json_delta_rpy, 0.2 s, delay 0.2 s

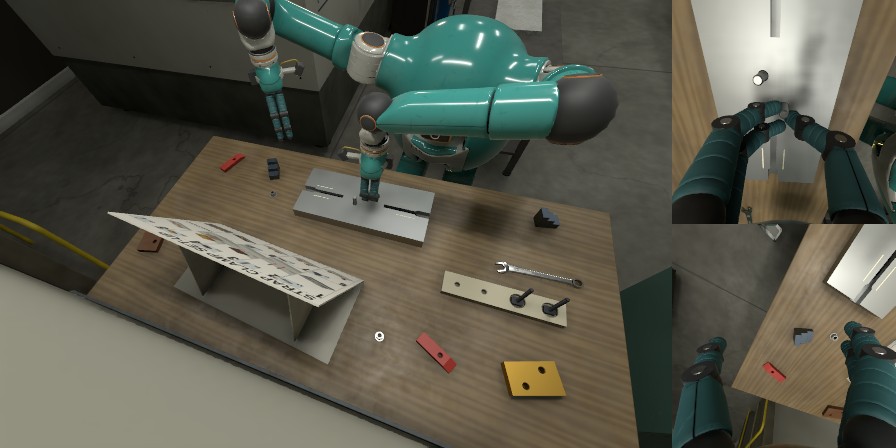R 340 -367 160, 0 0 -100, 76 65 0, 126, tips 0 -75 146, 12 74 147, -12 74 147. L 401 -73 57, 2 0 -100, -99 -15 -2, 0, tips 0 9 145, 12 -10 147, -12 -5 145. Base. Camera 835 120 660, -43 -33 -84, -48 88 -9

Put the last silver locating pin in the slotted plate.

{"left": {"position": {"x": -0.5, "y": -0.7, "z": -0.3}, "grip": 0.03, "thumb": {"thumb_x": 0.0, "thumb_y": 3.4, "thumb_z": 0.6}, "index": {"index_x": 0.0, "index_y": -4.9, "index_z": 0.8}, "middle": {"middle_x": 0.0, "middle_y": -2.3, "middle_z": -0.8}}}
